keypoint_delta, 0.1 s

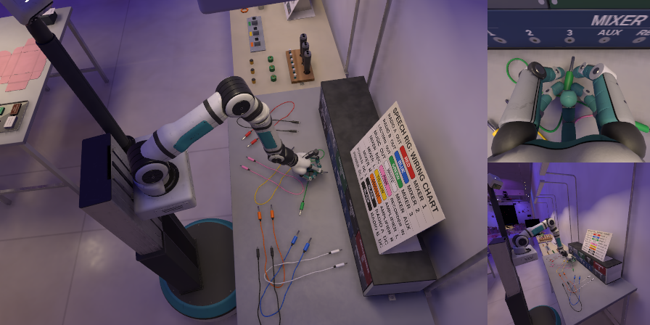R 154 1327 770, 66 75 4, -57 54 -62, 22, tips 0 -25 147, 24 -8 147, 5 11 143, 12 -17 93, -16 -4 146. Base. Camera 2225, -11 84 53, 99 13 0

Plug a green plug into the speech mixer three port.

R515500500497503497502498503t500500500i500500500m494495495r500500500l507503496 B500500500
